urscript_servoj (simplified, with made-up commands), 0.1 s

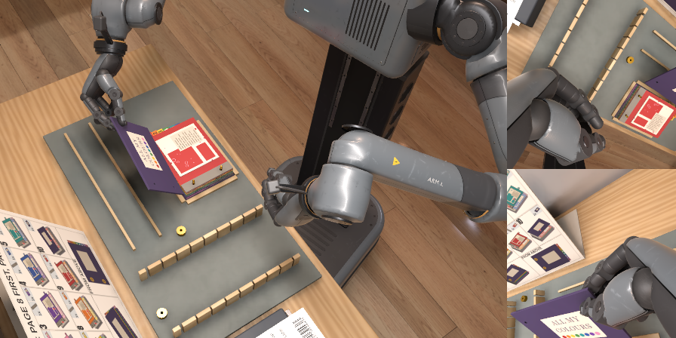R joints -23 63 1 131 65 -41 94, 480 -260 177, 23 88 -41, 72 -43 -54, 0, tips 16 40 123, 24 54 125, 6 54 124, -13 42 57. L joints 30 57 -23 125 99 -91 111, 432 85 258, -50 -79 -36, -34 -20 92, 5, tips 17 -36 124, 24 -58 124, 6 -58 124, -14 -58 121. Torso joints 730. Camera 903 357 1091, -47 -31 -83, -63 77 6
right: servoj([-0.3997, 1.1028, 0.0101, 2.2912, 1.1382, -0.7092, 1.6392])
right: rq_move(255)
right: set_thumb([0.016, 0.040, 0.123])
right: set_index([0.024, 0.054, 0.125])
right: set_middle([0.006, 0.054, 0.124])
right: set_ring([-0.013, 0.042, 0.057])
left: servoj([0.5202, 0.9993, -0.4066, 2.1737, 1.7271, -1.5954, 1.9405])
left: rq_move(241)
left: set_thumb([0.017, -0.036, 0.124])
left: set_index([0.024, -0.058, 0.124])
left: set_middle([0.006, -0.058, 0.124])
left: set_ring([-0.014, -0.058, 0.121])
set_torso([0.730])

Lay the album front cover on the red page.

right: servoj([-0.4220, 1.1538, 0.0571, 2.3019, 1.2802, -0.8154, 1.6699])
right: set_thumb([0.022, 0.074, 0.105])
right: set_index([0.022, 0.036, 0.116])
right: set_middle([0.006, 0.040, 0.116])
right: set_ring([-0.013, 0.041, 0.057])
left: servoj([0.5186, 0.9990, -0.4083, 2.1732, 1.7249, -1.5941, 1.9392])
left: set_thumb([0.017, -0.036, 0.123])
left: set_index([0.024, -0.057, 0.124])
left: set_middle([0.006, -0.058, 0.125])
